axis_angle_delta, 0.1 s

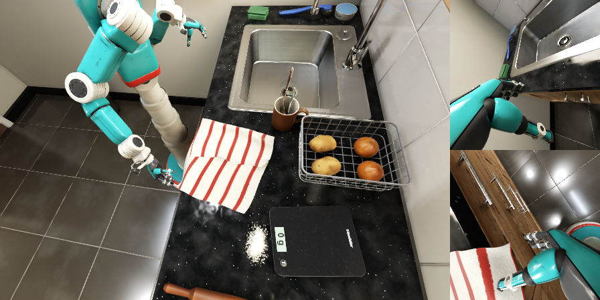R -112 -390 -20, 59 -76 -27, -42 -1 -91, 63, tips 10 -6 82, 14 69 82, 3 69 83, -8 67 80, -19 68 68. L 252 -25 129, 0 0 -100, -100 0 0, 63, tips 10 8 81, 14 -69 82, 3 -70 83, -8 -70 80, -19 -69 68. Camera -58 -731 625, 21 43 -88, 81 -58 -9

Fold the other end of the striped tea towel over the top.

right position: 1.1 -0.7 0.0; rotation: -0.23 -0.97 0.10 5.0; thumb: 0.0 -0.1 0.0; index: 0.0 0.1 0.0; middle: 0.0 0.1 0.0; ring: 0.0 0.3 0.0; little: 0.0 0.1 0.0
